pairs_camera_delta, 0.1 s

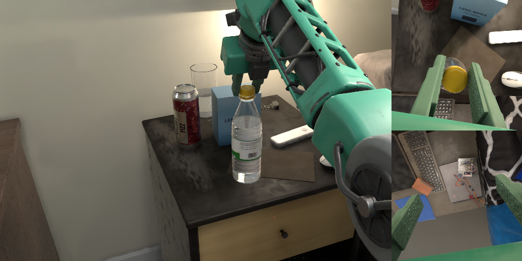R 381 -30 509, 6 87 49, 95 -20 24, 104. L 100 -80 762, -3 51 86, 98 -13 12, 30. Camera 1188, -6 -87 -49

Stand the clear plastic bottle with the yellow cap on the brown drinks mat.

R: position x=+0 y=+0 z=+0 rotation rx=+0.0 ry=+0.0 rz=+0.0 | L: position x=+41 y=-21 z=+30 rotation rx=+0.6 ry=+3.3 rz=+2.2 grip=-9
